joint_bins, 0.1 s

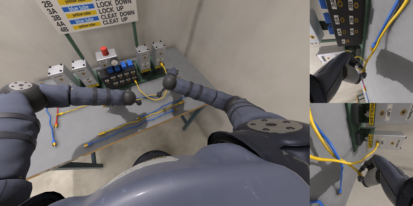R joints 35 42 -53 112 -7 -93 20, 548 -313 94, 14 -75 -64, 99 17 1, 0, tips 12 37 123, 18 58 125, 6 45 63, -10 42 56, -22 42 51. L joints 83 13 -119 97 40 -107 79, 512 158 61, -4 76 -65, -100 -5 0, 1, tips 16 -36 124, 16 -58 125, 7 -45 62, -10 -43 56, -22 -42 51. Torso joints 753. Base. Camera 116 -21 599, 50 -16 -85, -30 -95 0

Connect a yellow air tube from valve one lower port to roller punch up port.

129 129 128 132 130 131 124 0 128 128 128 128 128 128 128 128 128 128 128 128 128 128 128 131 130 126 133 124 132 125 0 128 128 128 128 128 128 128 128 128 128 128 128 128 128 128 127 128 128 128
